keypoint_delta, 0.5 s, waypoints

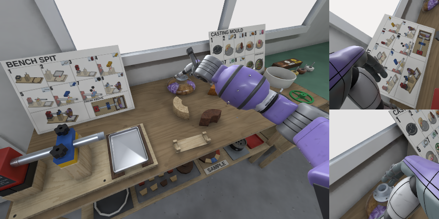R 86 338 585, -59 64 49, 64 0 77, 78, tips 15 0 125, 24 93 126, 6 93 125, -10 40 66. L -464 240 197, -23 91 35, -35 26 -90, 53, tips 15 -13 124, 21 -81 126, 4 -81 125, -12 -81 122. Base. Head -22 45. Camera 494, 0 71 70, 100 0 0

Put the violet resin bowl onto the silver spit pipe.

R532596533500447575524446537t500500500i500500500m500500500r500500499 L500500500498501496501499504t500499500i500500500m500500500r500500500
